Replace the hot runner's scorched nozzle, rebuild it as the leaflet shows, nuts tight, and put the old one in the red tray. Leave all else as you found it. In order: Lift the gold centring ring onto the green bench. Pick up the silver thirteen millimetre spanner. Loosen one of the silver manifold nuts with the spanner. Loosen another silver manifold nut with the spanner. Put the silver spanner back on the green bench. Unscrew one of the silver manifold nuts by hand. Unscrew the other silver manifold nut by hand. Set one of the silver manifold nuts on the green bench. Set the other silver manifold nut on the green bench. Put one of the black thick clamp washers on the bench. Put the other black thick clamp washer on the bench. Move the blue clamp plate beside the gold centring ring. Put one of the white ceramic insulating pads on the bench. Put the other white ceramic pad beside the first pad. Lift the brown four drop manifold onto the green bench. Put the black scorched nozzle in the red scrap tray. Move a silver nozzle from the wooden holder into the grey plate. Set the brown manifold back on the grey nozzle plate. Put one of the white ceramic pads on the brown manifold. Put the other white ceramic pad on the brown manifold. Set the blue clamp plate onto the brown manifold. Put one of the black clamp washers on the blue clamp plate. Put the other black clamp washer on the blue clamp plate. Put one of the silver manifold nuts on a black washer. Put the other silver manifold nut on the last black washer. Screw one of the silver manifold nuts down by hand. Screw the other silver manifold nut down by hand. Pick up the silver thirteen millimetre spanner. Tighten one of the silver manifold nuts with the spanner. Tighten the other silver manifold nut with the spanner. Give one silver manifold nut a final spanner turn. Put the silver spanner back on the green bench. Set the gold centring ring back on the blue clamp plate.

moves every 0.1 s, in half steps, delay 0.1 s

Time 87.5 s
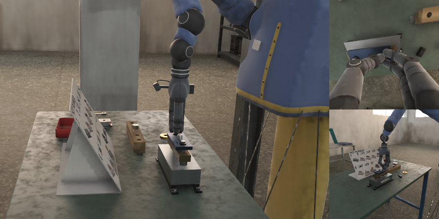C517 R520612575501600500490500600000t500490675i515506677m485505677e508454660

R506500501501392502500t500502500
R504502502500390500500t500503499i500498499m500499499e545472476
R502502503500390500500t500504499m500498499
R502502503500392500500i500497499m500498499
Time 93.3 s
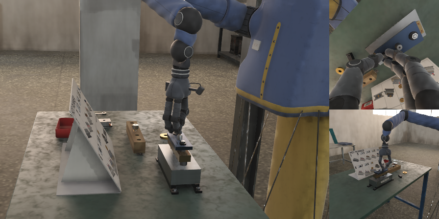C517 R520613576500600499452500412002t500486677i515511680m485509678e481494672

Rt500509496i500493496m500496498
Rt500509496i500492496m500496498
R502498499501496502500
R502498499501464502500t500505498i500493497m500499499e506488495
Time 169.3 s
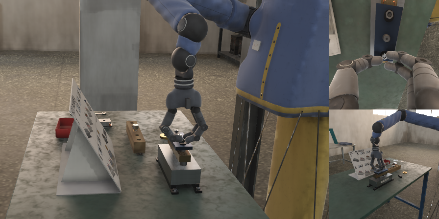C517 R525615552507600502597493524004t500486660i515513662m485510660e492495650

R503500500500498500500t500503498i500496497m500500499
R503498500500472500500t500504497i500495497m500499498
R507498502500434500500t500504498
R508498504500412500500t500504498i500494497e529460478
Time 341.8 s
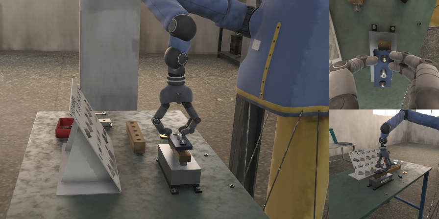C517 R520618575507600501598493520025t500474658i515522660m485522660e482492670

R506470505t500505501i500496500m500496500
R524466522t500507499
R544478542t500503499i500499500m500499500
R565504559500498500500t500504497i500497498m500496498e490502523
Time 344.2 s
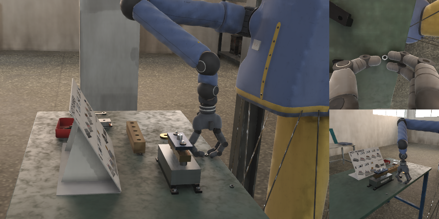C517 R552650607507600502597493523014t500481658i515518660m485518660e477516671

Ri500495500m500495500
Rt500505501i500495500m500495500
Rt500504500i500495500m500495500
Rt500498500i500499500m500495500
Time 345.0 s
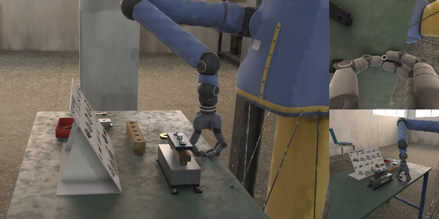C517 R553650607507600502597493523004t500485658i515514660m485508660e477516671

Ri500496499
Rt500504499m500499500
Ri500495498
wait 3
R504496499
R504490499
R502482499
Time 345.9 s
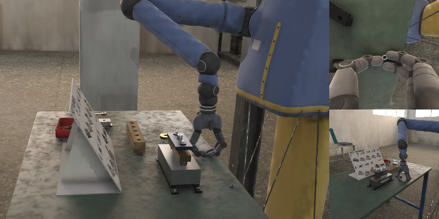C517 R553650607507600502597493523003t500486659i515514661m485508659e477516671

R502478499
R502480499
R502484499
R502490499
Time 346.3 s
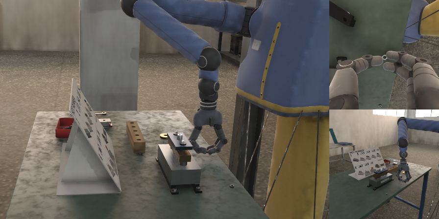C517 R553646607507600501597493523003t500486659i515514661m485508659e477513672

hold
hold
R500480497e499482508
R497458492500498500500e500464513
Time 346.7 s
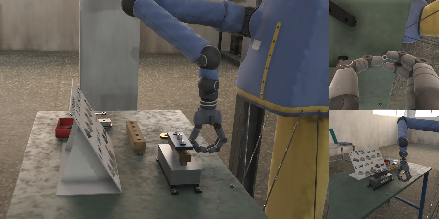C517 R552645607507600502597493523003t500486659i515514661m485508659e477512672

R483430478500486500500e505442514
R469412463500474500500e510428513
R455408447502462499500e514422509
R446414438502456499500
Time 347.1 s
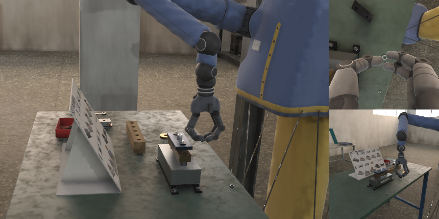C517 R547630602507600502593493536002t500486659i515514661m485508659e478501674

R441422432501454502500
R437426427500452503500
R434438422500448500500
R432452423500448500500e533452470
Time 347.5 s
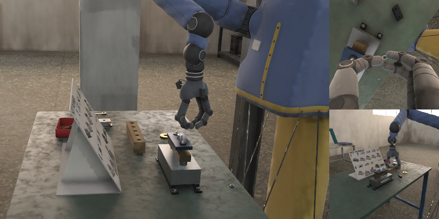C517 R536616589506600504578493562002t500486659i515514661m485508659e483486673

R442480436500460503500
R458504451500474503500
R478518474498488501500
R494516492498496501500
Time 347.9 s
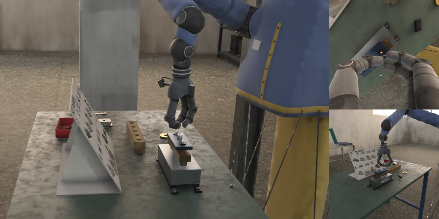C517 R522612575505600507556492583002t500486659i515514661m485508659e489480666

R503510500
hold
hold
hold
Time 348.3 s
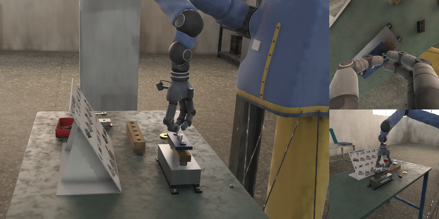C517 R522614575504600506555493583002t500486659i515514661m485508659e489481665

R502502499
R500504497
hold
R503502498
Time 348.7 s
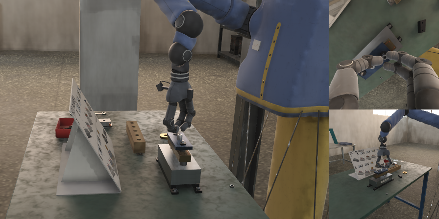C517 R522614575504600506555493583002t500486659i515514661m485508659e489482664

R504502499
R503502500
R502502499
R502502499
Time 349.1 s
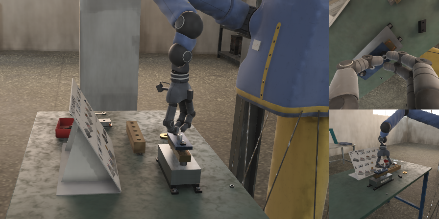C517 R522615575504600506555493583002t500486659i515514661m485508659e489482664

R504504499
hold
R503502500
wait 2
R502502499500538500500
R498502497500578500500
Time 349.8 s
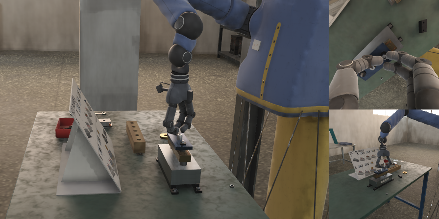C517 R521616575504600506555493583003t500486659i515514661m485508659e488483664

R496502498500596500500e471546525
R496502498500598500500
R496502498500598500500
R496502501500596500500e473544528
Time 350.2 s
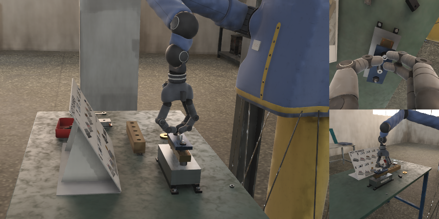C517 R521616574507600503593493536003t500486659i515514661m485508659e483491669

R496500501500596500500
R496500501500596500500
R497500502500596500500e481538522
R497500502500590500500
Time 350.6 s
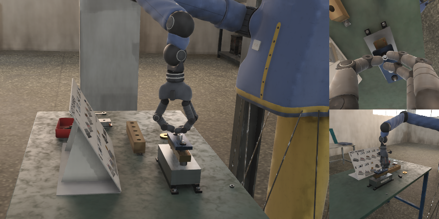C517 R519616574507600498594493468002t500486659i515514661m485508659e479499674

R498502501500558500500
hold
hold
hold
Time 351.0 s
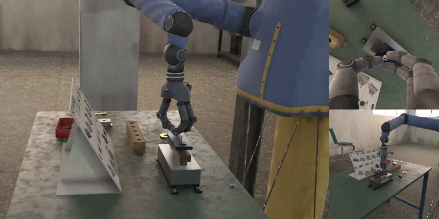C517 R519616575506600495572492431002t500487658i515515661m485508659e477504677

Rt500501499i500497498
Rt500501500i500499500
Rt500498500i500501500m500502500
R500498497t500497500i500503500m500503500
Rt500495500i500505500m500505500
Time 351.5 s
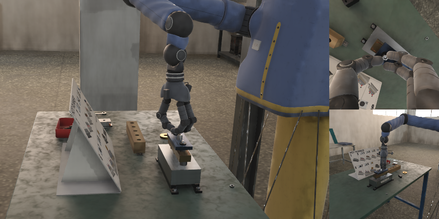C517 R519616575506600495572492432004t500486658i515515661m485509659e476504677

R502498499t500494500i500506500m500509500
hold
Ri500500499m500506501
Rm500504501
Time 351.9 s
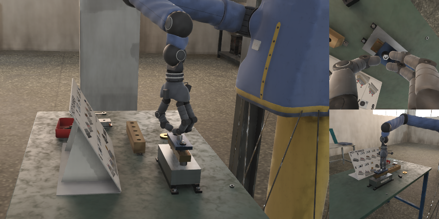C517 R518616575506600495572493431016t500480658i515521661m485516659e476504677

Rm500503501
hold
Rm500502501
Rm500502502
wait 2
R503484498e509466498
R508468497501498502500m500501501e518438494
R528460484501486502500t500502499i500498499m500498499e524440479
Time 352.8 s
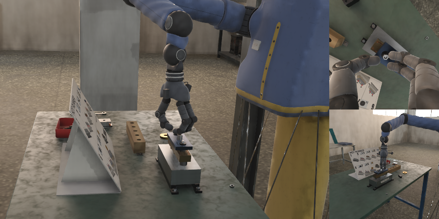C517 R518615575506600495572492431018t500479658i515520660m485520661e477501677

R554468469500470500500t500504498i500497498m500496497e527466459
R577486452500454500500t500501500i500499500m500498499e537482432
R592510443500444500500t500502500i500499500m500498499e545496413
R600528440500440500500t500499501i500500501m500501501
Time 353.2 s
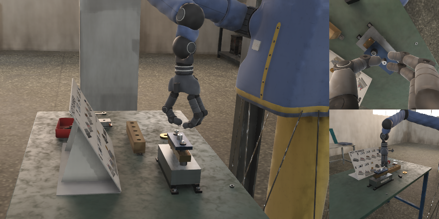C517 R528609569506600496585493447013t500482657i515518659m485517659e483491668

R598538441500442500500t500499501i500500501
R595546446500446500500
R587554449500450500500
R584566452500452500500e558530414
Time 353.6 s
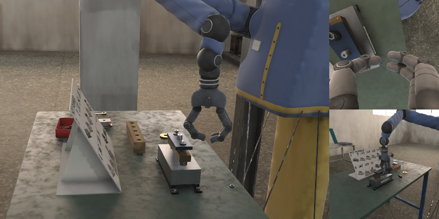C517 R547617557507600500599493486014t500481658i515518660m485518660e494493648

R576574455498456501500
R565584463497466500500
R548588474497480500500
R526574485497490500500
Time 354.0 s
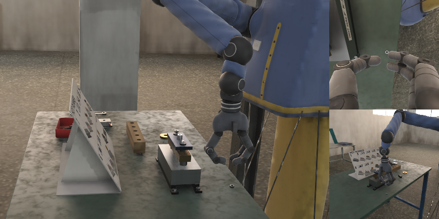C517 R563633547507600502598493517015t500481658i515518660m485518660e506501630

R511552494
R503524500
R502506503
hold
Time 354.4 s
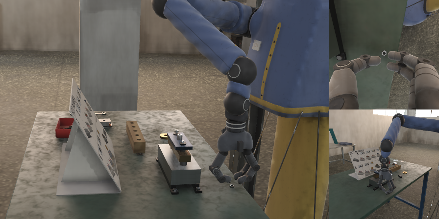C517 R567645544507600502597493522015t500481658i515518660m485518660e509510625

hold
hold
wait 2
R501498504
hold
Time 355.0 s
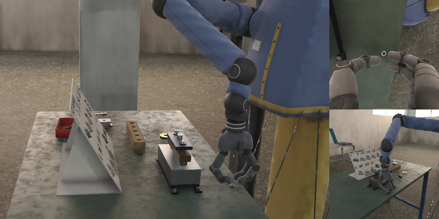C517 R567645545507600501597493522015t500481658i515518660m485518660e509510625

hold
hold
R501512502e505506494
R501524502
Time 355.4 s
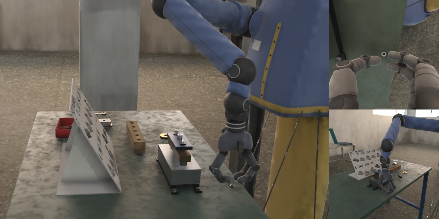C517 R567645545507600501597493522015t500481658i515518660m485518660e508510626

R501526502
R501520502
R501510502
hold
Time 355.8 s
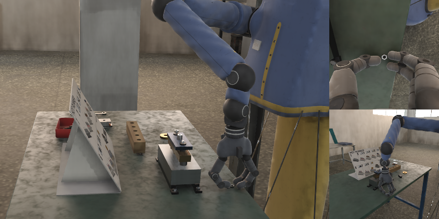C517 R567650545507600501597493522015t500481658i515518660m485518660e509513625

Rt500504501i500496500m500496500
Ri500495500m500495500
Rt500504501i500495500m500495500
Rt500503500i500495500m500495500
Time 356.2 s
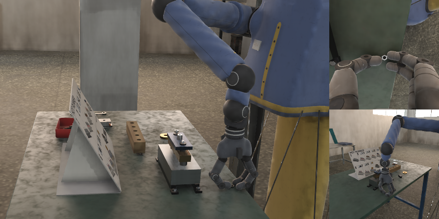C517 R567650545507600501597493522009t500484658i515515660m485515660e509513625

Rt500500501i500498500m500495500
Rt500498500i500500499m500495500
Rt500500499i500498499m500500499
Rt500502499i500497498m500500499
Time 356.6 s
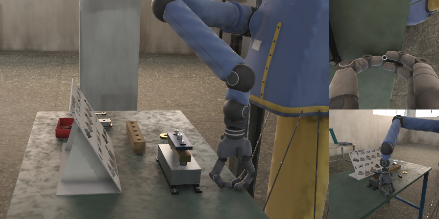C517 R567650545507600501597493522004t500485658i515513660m485509660e509513625

Rt500503499i500496499m500500499
hold
Rt500503499
Ri500495498m500499500
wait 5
R501494502
R501488502
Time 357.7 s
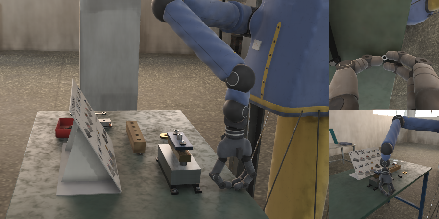C517 R567650545507600501597493522003t500485658i515513661m485508659e509513625

R501482502
R501478502
R501480502
R501484502
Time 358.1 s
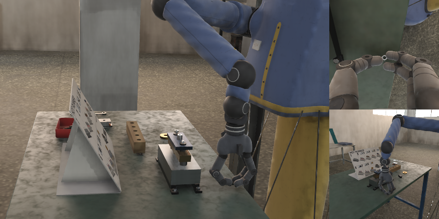C517 R567647545507600501597493522003t500485658i515513661m485508659e509511625

R503490500
hold
hold
hold
R490478503501494502500
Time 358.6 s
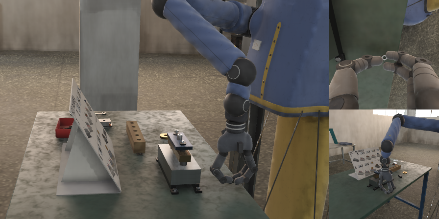C517 R567646545507600501597493522003t500485658i515513661m485508659e509510625

R475456507501486502500
R448430511500470500500
R426412515500456500500e484410545
R410402518500448500500
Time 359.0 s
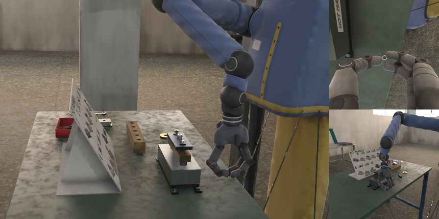C517 R561638546506600502594493533003t500485658i515513661m485508659e507503629

R404402520502444499500
R400408520502444499500
R400420518501446502500
R409446516501454502500
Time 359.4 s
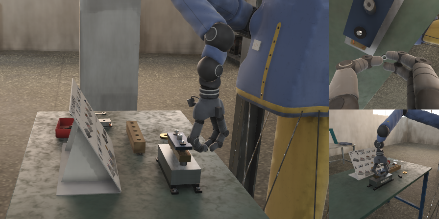C517 R541618550506600504575493566003t500485658i515513661m485508659e505482640

R430476513501466502500e502468519
R462502509500482500500e501492504
R487512502
R500510500501500502500
